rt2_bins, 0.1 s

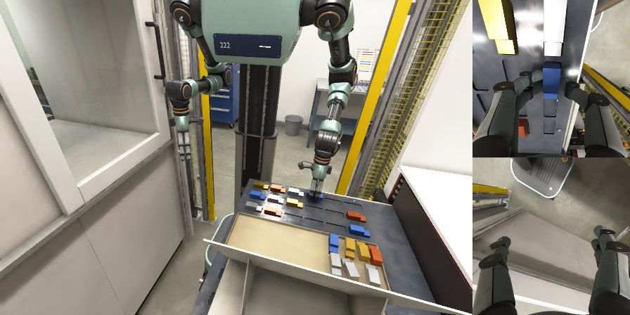R 205 -222 193, 0 0 -100, 85 52 0, 126, tips 0 -75 146, 12 74 147, -12 74 147. L 111 314 43, 0 0 -100, -100 -2 0, 20, tips 0 19 145, 12 -18 147, -12 -18 146. Base. Camera 888 231 620, -82 -27 -51, -33 94 2

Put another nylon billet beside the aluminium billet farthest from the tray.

0 128 128 128 128 128 128 0 128 128 128 128 128 128 128 128 128 128 128 126 128 128 128 245 128 128 128 128 128 128 128 128 128 128 128 128
